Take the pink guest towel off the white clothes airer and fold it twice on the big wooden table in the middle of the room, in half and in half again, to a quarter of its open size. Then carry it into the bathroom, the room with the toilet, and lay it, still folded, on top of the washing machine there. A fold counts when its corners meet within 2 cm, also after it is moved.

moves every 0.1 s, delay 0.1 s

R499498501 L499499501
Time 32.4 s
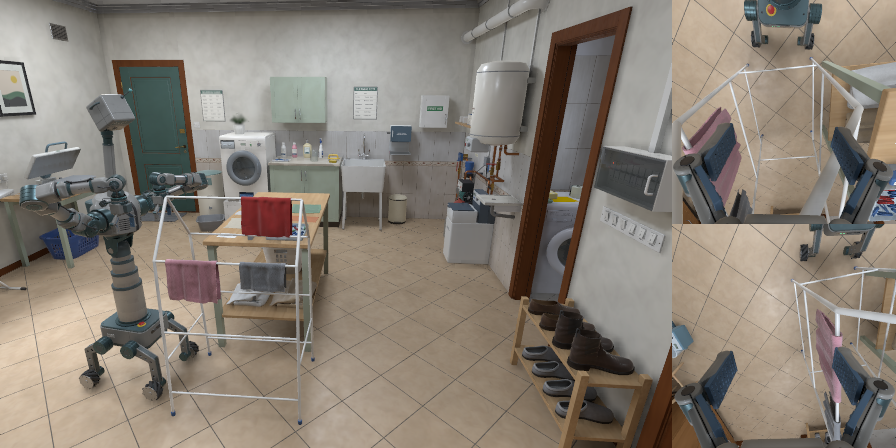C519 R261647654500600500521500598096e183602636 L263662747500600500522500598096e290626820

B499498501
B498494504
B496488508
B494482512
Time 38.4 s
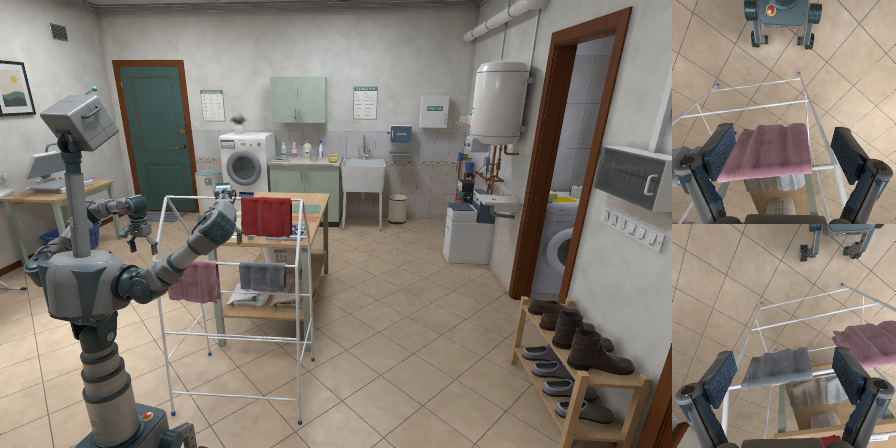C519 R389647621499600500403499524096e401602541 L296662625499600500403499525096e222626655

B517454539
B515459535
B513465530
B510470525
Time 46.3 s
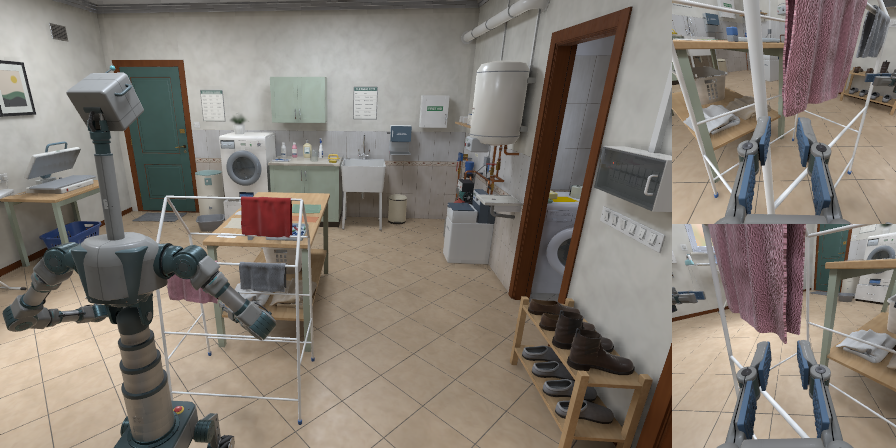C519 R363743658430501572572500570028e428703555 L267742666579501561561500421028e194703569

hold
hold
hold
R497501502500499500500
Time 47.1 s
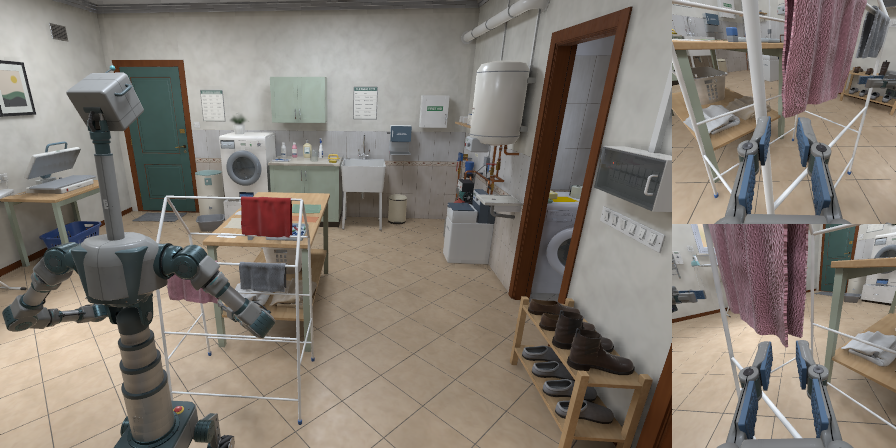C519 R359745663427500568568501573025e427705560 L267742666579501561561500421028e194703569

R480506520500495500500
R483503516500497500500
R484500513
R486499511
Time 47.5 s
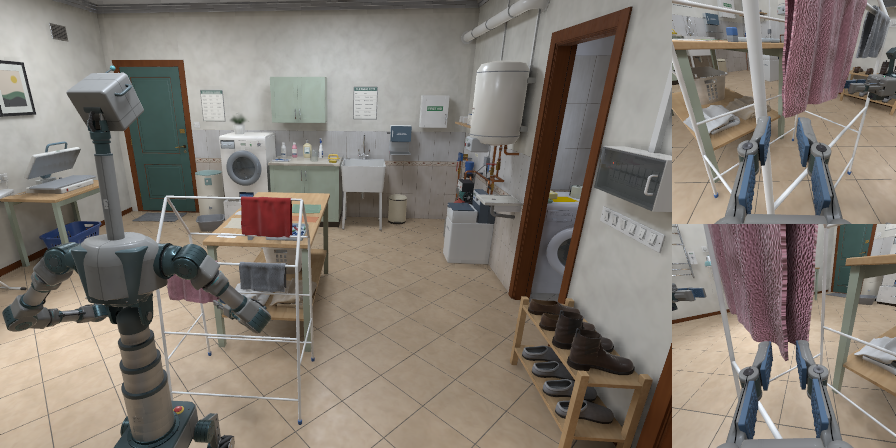C519 R350748672423499563563500577025e421708572 L267742666579501561561500421028e194703569

R487499509
R490498507
R495498504
R498498501
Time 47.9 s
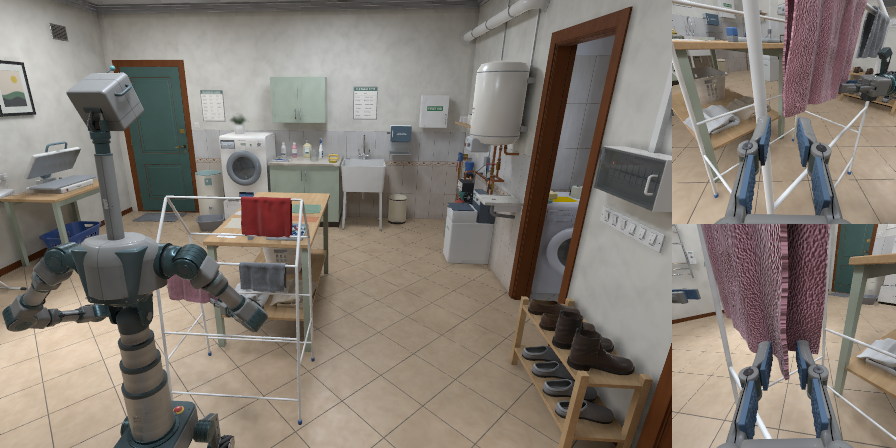C519 R345748676423500563563501577025e417710577 L267742666579501561561500421028e194703569

hold
hold
R501499499500500500475
hold
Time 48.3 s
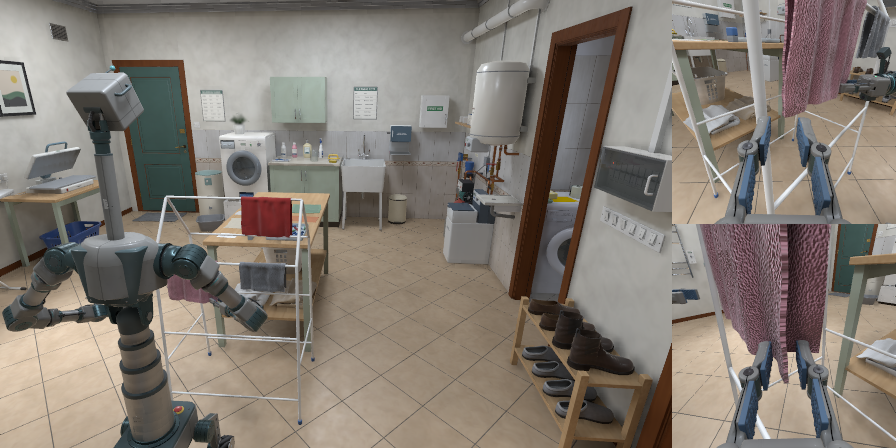C519 R345748676423500563563501577025e417710577 L267742666579501561561500421028e194703569

hold
R500498500
hold
hold
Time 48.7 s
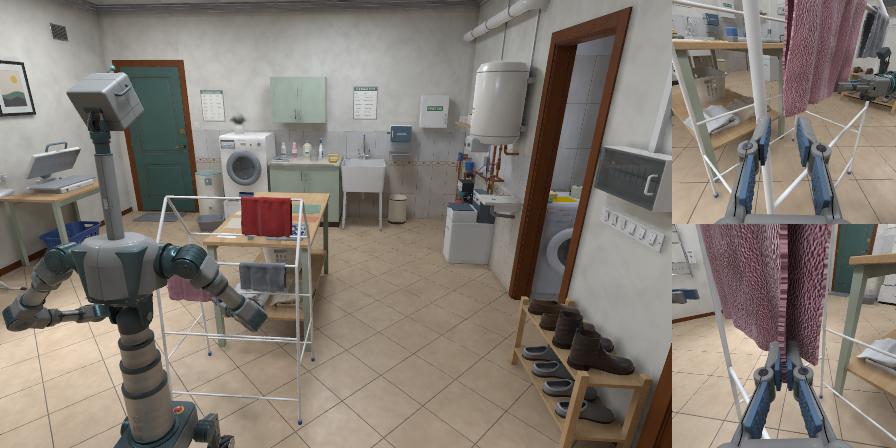C519 R345748676423500563563501577003e417710577 L267742666579501561561500421028e194703569

hold
hold
hold
hold
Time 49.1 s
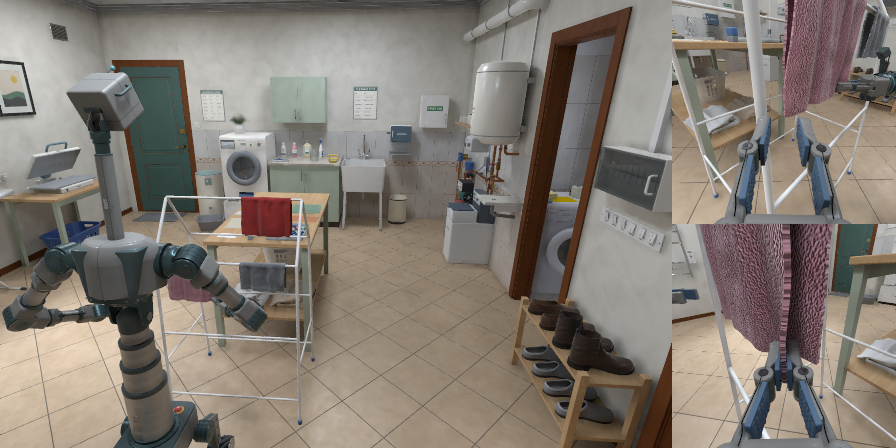C519 R345748676423500563563501577003e417710577 L267742666579501561561500421028e194703569

hold
hold
R502497495 L502499499500501500504
R503496491500499500500 L504500498500503500509
R506494484500497500500e513492496 L507500497500506500500
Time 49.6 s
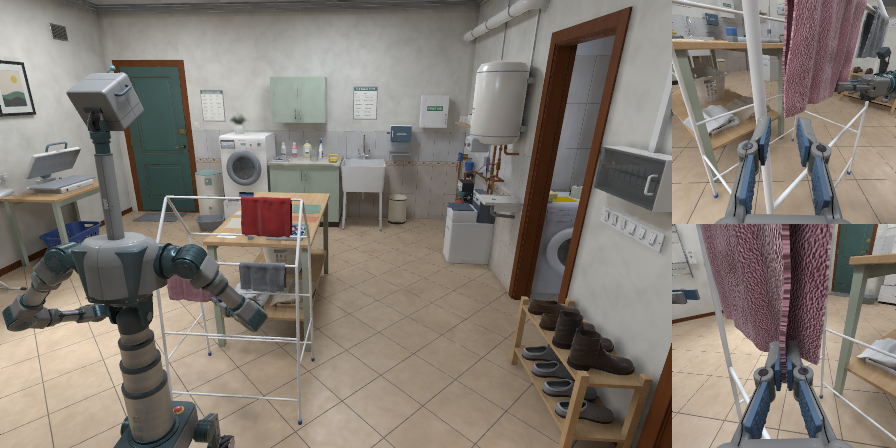C519 R345748675423500563563501577003e417710577 L267742666580501560560500420029e194703569

R509492478501495500500 L510501496500510500504
R510491474501494500500 L512503495500512500500
R510490472500494500500 L512503495500512500505
R510489471500494500500 L512503495500512500500
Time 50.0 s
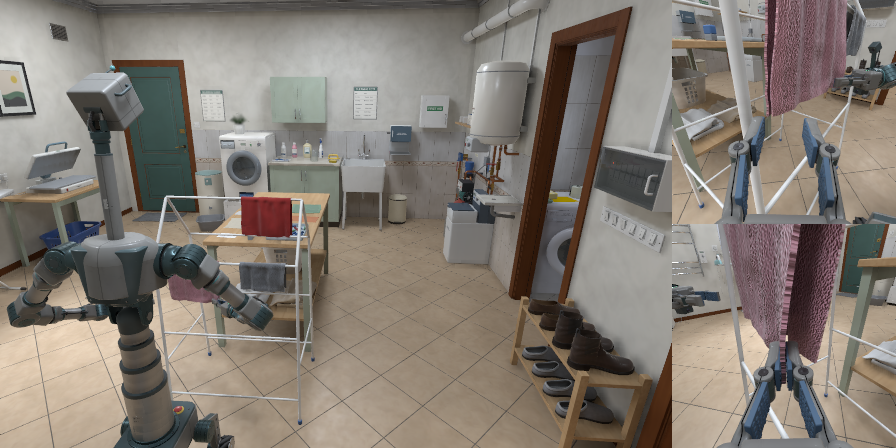C519 R348745667419500559559500581003e424706572 L271743665587500549549500413041e194702575

R510490470501494500500 L512503494500512500505
R511490471501494501500 L513503494500512500500
R511490472500494501500 L513503495500512500505
R510490472500494500500 L512503495500512500500
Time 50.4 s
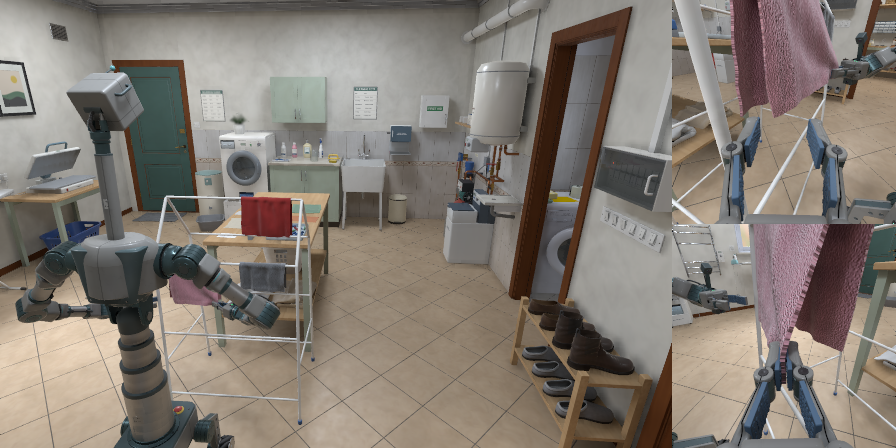C519 R353741654414500552552500586003e432699565 L277745662594500533533500406050e196703583

R510490472500494500500 L512503495500512500500
R510490473501495500500 L512502495500512500500
R509491475501495501500e512483493 L510502496500511501500
R506493481500496501500e509487497 L507501497500507501500
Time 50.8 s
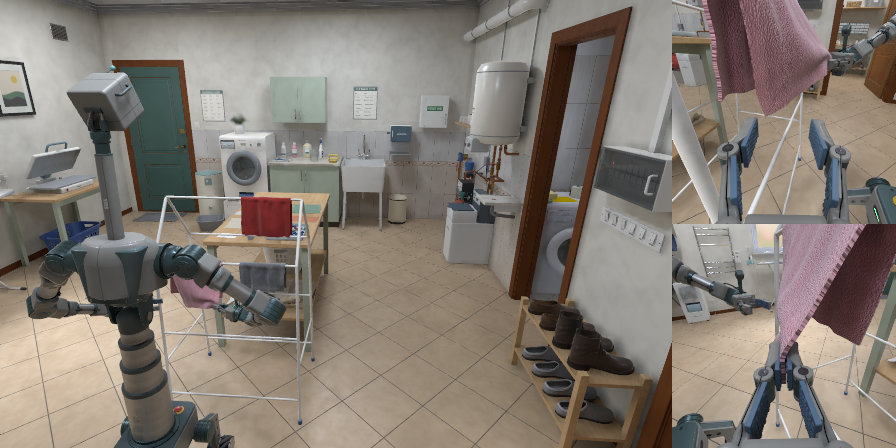C519 R357737642411501545545500589003e439692559 L282747661599499515515500401055e200704591

R504495489500497500500 L504500498500504500500
R501497495 L502500498
L500499499500501500500
hold
